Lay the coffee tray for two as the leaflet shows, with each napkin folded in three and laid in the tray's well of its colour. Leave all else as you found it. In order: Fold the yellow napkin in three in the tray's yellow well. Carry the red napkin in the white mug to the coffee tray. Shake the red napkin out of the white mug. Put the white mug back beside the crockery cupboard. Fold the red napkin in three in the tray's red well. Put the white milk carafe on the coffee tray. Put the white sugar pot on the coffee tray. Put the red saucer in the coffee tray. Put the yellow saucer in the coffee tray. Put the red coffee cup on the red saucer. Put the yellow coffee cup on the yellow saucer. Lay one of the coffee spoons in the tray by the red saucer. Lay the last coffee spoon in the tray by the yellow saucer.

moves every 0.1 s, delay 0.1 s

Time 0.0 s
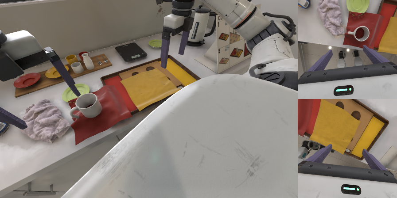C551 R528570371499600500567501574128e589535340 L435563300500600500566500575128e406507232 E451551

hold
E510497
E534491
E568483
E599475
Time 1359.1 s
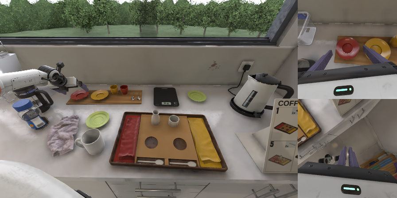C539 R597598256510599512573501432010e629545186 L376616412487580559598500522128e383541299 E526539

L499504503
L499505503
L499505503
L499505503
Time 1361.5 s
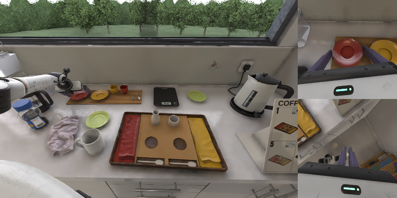C539 R597598256510599512573501432010e629545186 L374627420486580559597500522128e393547309 E526539

hold
L500500500500500500494
hold
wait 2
L500500500500500500494
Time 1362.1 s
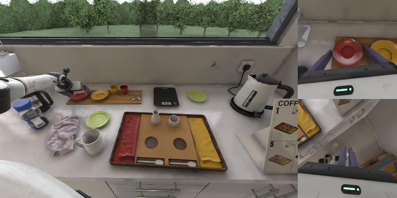C539 R597598256510599512573501432010e629545186 L374627420486580559597500522122e393547309 E526539

hold
L500500500500500500494
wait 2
L500498500
L500496499
L500492499
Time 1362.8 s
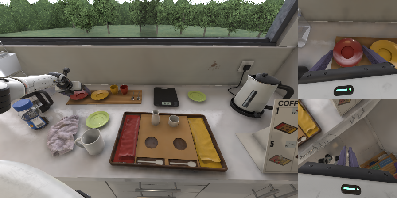C539 R597598256510599512573501432010e629545186 L374626420486580559597500522121e393547309 E526539

L501488499
L501487499
L500488498
L500491498
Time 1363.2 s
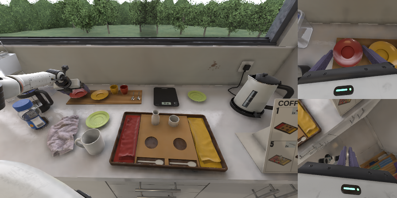C539 R597598256510599512573501432010e629545186 L375621419486580559597500522121e390544307 E526539

L500494499
hold
L500499500
hold
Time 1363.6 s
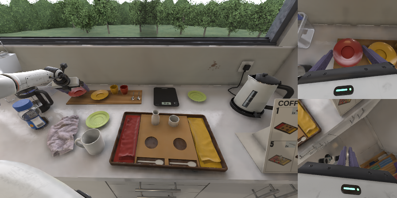C539 R597598256510599512573501432010e629545186 L375619419486580559597500522121e390544306 E526539

hold
L502496499
L505491497
L510483494500501500500
L513478491500502500500
